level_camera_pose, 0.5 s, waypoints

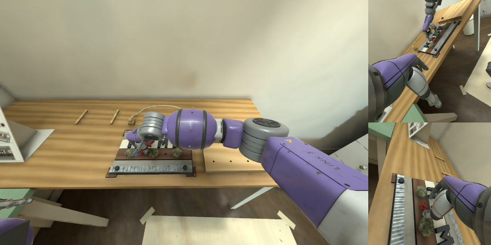R -187 465 280, 0 100 0, -85 0 52, 22, tips 15 21 124, 15 74 125, 6 43 70, -10 42 61. L -458 392 28, 0 100 0, -50 0 -86, 66, tips 15 8 124, 15 -101 125, 6 -44 74, -10 -40 66. Base. Head 0 47. Camera 500, 0 73 69, 100 0 0
R453616320500600500415500552022t500500500i500500500m500500500r500500500 L386598257500600500450500414066t500500500i500500500m500500500r500500500 B500500500 E500500

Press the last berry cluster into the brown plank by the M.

R474610329500600500415500552023i500499500m500501505r500499505 Li499500500
